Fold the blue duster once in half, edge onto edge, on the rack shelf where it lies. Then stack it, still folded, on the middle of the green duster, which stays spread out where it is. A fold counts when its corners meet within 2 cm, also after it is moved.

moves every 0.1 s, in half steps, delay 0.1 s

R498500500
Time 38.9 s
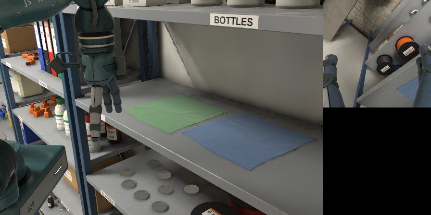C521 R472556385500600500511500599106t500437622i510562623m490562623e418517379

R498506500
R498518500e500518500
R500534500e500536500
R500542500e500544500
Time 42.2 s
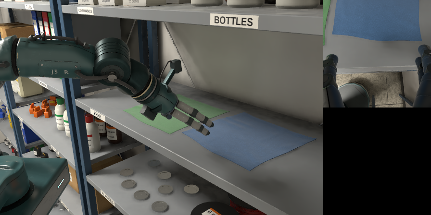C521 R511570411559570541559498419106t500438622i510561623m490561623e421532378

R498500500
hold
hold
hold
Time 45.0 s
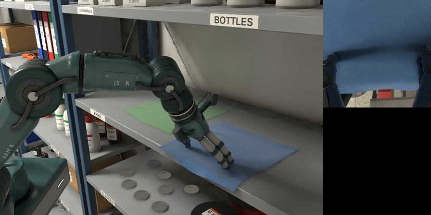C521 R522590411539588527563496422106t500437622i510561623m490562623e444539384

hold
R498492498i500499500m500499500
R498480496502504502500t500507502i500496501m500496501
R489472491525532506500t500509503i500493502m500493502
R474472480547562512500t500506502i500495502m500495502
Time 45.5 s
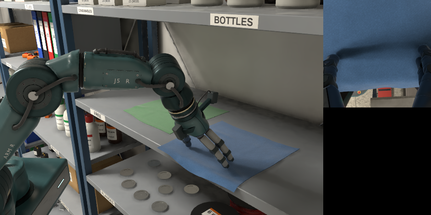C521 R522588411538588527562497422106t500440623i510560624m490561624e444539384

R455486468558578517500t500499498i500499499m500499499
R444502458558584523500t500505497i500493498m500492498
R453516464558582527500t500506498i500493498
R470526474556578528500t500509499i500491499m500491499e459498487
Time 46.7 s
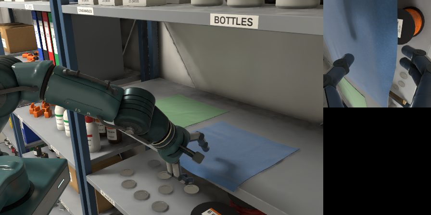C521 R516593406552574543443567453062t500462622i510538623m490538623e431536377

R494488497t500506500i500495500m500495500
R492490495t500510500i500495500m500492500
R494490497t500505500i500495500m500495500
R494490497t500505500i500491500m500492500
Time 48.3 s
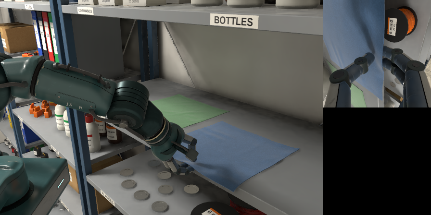C521 R512591403550576541441565452006t500490623i510510624m490510624e428534377

Rt500506500i500494500m500494500
Rt500506499i500494499m500494499
Rt500506499i500493499m500493499
Rt500505498i500495498m500495498
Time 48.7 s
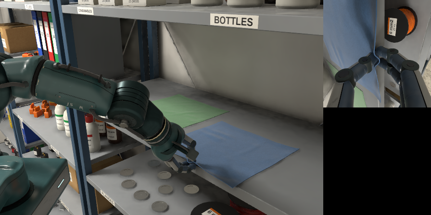C521 R512591403550576541441564452000t500494624i510505625m490506624e428534377

Rt500509496i500492497m500492497
Rt500513493i500489495m500489495
Rt500514493
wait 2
R502492506482498522500
R507484509465498543500
R515484509454502552500
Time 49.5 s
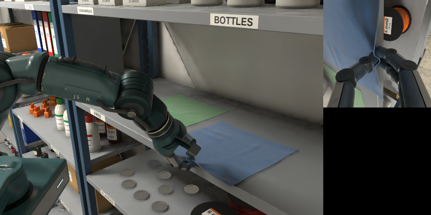C521 R512590403541584535435554446000t500495624i510504624m490505625e431534378

R519488510452502554500
R519488514458502550500
R520490518467502539500
R518492521480500522500
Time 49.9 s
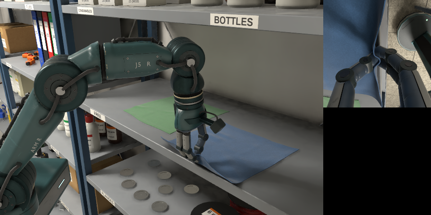C521 R517587406503600504423505437000t500495623i510504624m490505625e459540392

R520494520493500507500
R524496520503500494500
R530498526509500487500
R537498531509500489500
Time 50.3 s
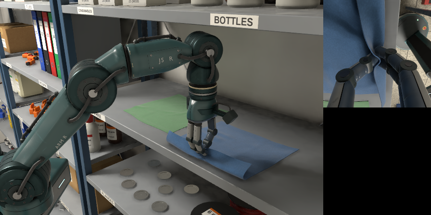C521 R522587411504600503423505437000t500495623i510504624m490505625e465543397

R545498538507500491500
R552500544505500492500
R556498546505500492500
R556496548509500489500
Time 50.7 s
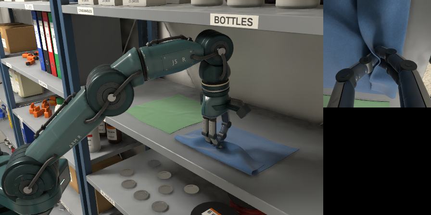C521 R532587419509599507423512437000t500495623i510504624m490505625e472547401

R556496550513500485500
R556498548516500479500e530534524
R554498544520500474500
R545500534522500474500
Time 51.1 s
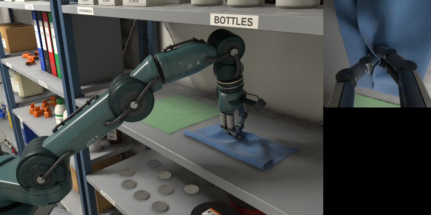C521 R547586432524595519426531440000t500495623i510504624m490505625e481555409

R532502525520500476500
R515502513511500485500
hold
hold
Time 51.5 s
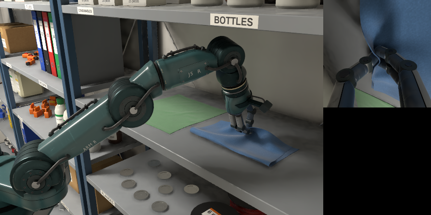C521 R552587436534590527431543443000t500495623i510504624m490505625e480556407

R498500500
R498498498502500500500
R496498496
hold
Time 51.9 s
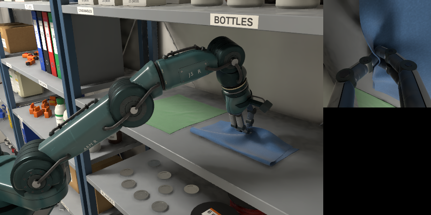C521 R553587436534590528431544443000t500495623i510504624m490505625e481556407

hold
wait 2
R496498496
R494498495
hold
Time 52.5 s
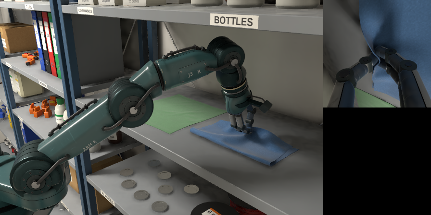C521 R552587436534590528431544443000t500495623i510504624m490505625e480556407

hold
hold
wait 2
R502500494
R507500491
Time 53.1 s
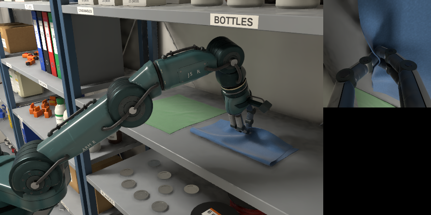C521 R552587436534590528431544443000t500495623i510504624m490505625e480556407

R507500493
R504502496
Rt500508495i500495496m500493496
Rt500499498i500502498m500501498
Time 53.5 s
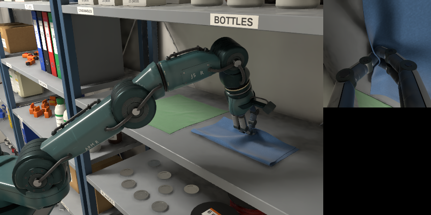C521 R554587435534590528431544443000t500495623i510504624m490505625e482557407

Rt500493499i500508499m500506499
Rt500492499i500508499m500507499
Rt500492500i500508500
Rt500496500i500504500m500503500
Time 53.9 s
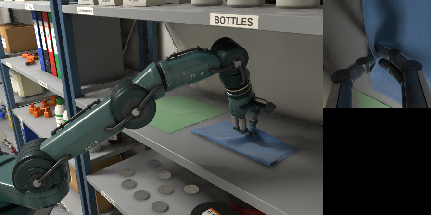C521 R554587435534590528431544443004t500491622i510508623m490509623e482557407

Rt500499500
Rt500496500i500504500m500504500
hold
Rt500497500
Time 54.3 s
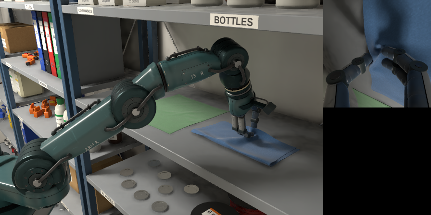C521 R554587435534590528431544443014t500485622i510513623m490513623e482557407

hold
R496498498500500498500t500498500i500503500m500503500
R488490495503496490500
R475482492506488479500t500495500i500504500m500505500
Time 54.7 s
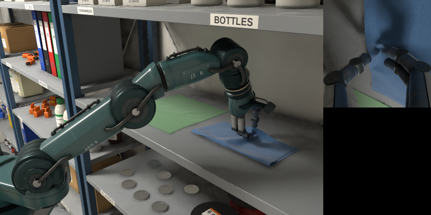C521 R554587435535589528432545443019t500483622i510517623m490516623e482557407

R461474489503470466500i500504500e429472446
R455470490496448452500t500496500i500504500m500504500
R457472493481430441500t500495500i500505500m500505500
R463476495467420435500
